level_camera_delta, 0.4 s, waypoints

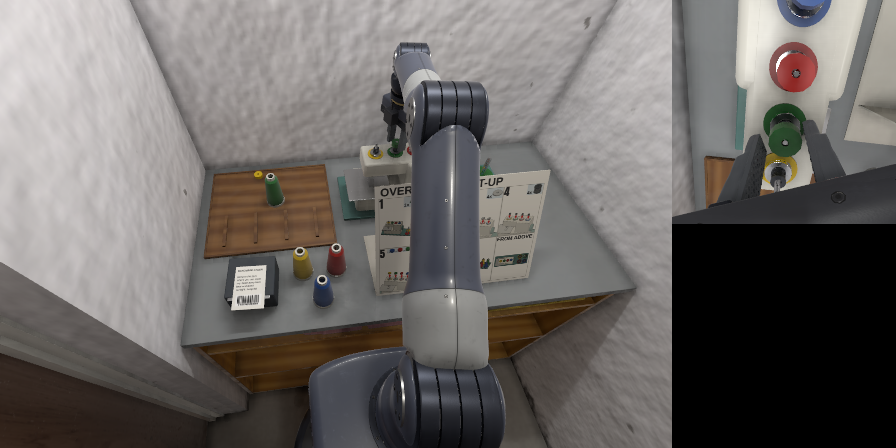R 164 595 708, 0 100 0, 52 0 -85, 37. Base. Head -7 54. Camera 818, 0 81 59, 100 0 0

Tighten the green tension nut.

R500500500501441500477 E500500
